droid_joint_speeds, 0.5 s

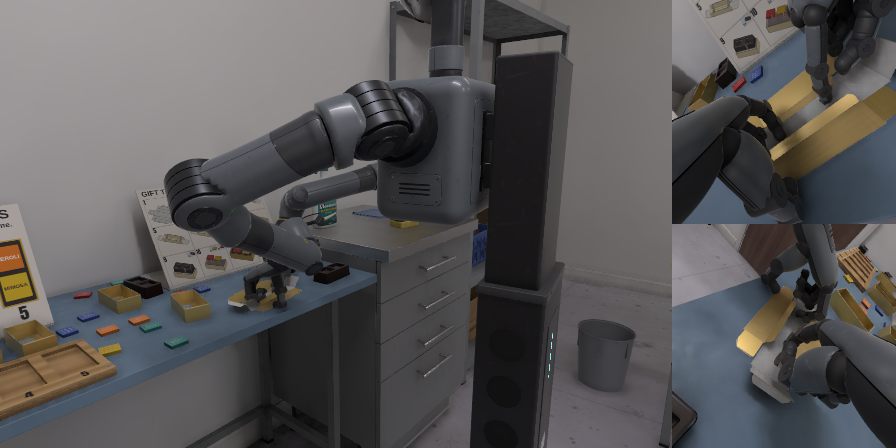R joints 50 46 -67 94 90 -55 -49, 524 -65 815, 1 -8 -100, -9 99 -8, 0, tips 35 77 94, 30 110 121, 6 41 64, -13 37 60. L joints 54 51 -100 118 8 -72 111, 465 74 799, 2 0 -100, -100 -7 -2, 27, tips 17 -16 107, 27 -75 109, 6 -44 75, -13 -40 67. Torso joints 687. Base. Camera -266 852 1229, 54 -81 -21, -83 -55 -2

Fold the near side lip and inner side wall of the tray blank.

[0.00, 0.00, 0.00, 0.01, 0.00, 0.00, 0.00, 1.00, 0.000, 0.000, 0.000, 0.000, 0.000, 0.000, 0.000, 0.000, 0.000, 0.000, 0.000, 0.000, 0.02, 0.02, 0.02, 0.03, 0.03, -0.01, -0.02, 0.72, 0.000, 0.000, 0.000, 0.001, -0.002, 0.001, 0.000, 0.000, 0.000, 0.000, 0.000, 0.000, 0.000, 0.000, 0.000, 0.000]
